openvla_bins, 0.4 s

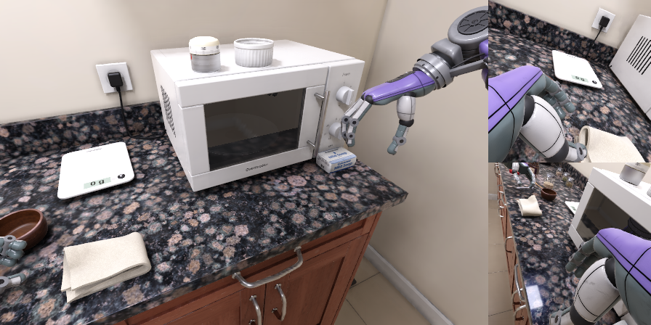R 240 -37 477, -15 93 35, -96 -21 16, 59, tips 15 9 124, 21 84 125, 4 84 126, -13 84 122. L -337 147 370, 65 19 73, 59 48 -65, 45, tips 15 -17 124, 21 -77 125, 4 -77 125, -13 -77 122. Camera 410, 0 -83 -56

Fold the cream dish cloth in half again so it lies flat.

128 128 128 128 128 128 158 128 128 128 128 128 128 128 128 128 128 128 128 128 125 130 110 126 135 121 128 128 128 128 128 128 128 128 128 128 128 128
